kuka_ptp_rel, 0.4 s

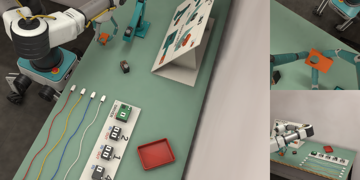R joints 107 35 -105 116 -86 78 163, 413 -50 52, 0 0 -100, -11 99 0, 34, tips 0 -21 198, 22 13 199, -20 11 199. Torso joints 274. Camera 846 -807 1095, -17 49 -86, 90 42 6

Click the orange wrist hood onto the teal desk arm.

PTP_REL {A1 0.50, A2 0.09, A3 0.41, A4 -0.01, A5 0.67, A6 0.48, A7 -0.16}
GRIP(18.6)
